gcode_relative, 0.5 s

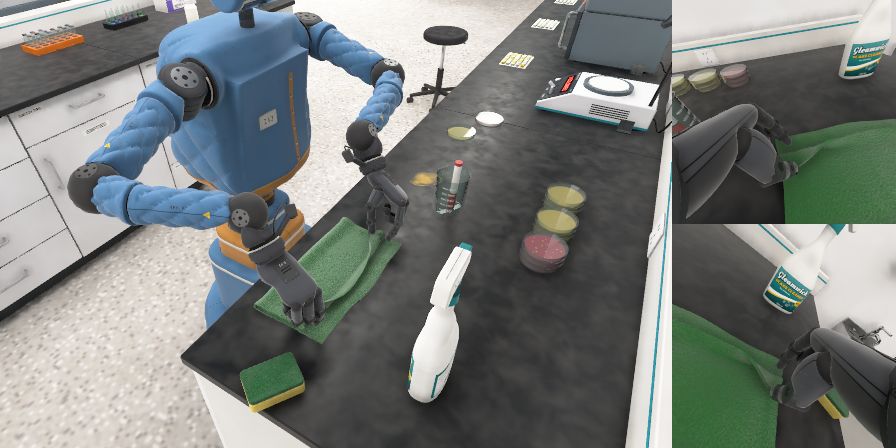R 560 -478 37, 2 0 -100, 97 -24 2, 14, tips 17 25 124, 25 68 125, 6 44 72, -13 40 65. L 571 -187 34, 1 -47 -88, -98 -16 8, 14, tips 17 -25 124, 25 -67 126, 6 -44 71, -13 -41 65. Camera 897 -882 693, -42 64 -64, 85 53 -2

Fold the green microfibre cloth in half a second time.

T1 G91 G1 X18.9 Y-1.0 Z42.5 A0.0 B0.0 C0.0 S16.7
T1 M100 (thumb) 0.1 0.9 -0.1
T1 M100 (middle) 0.0 -0.3 1.5
T2 G91 G1 X18.4 Y-0.4 Z42.2 A0.0 B0.0 C0.0 S16.8
T2 M100 (index) -0.8 1.3 0.5
T2 M100 (middle) 0.0 0.3 1.5
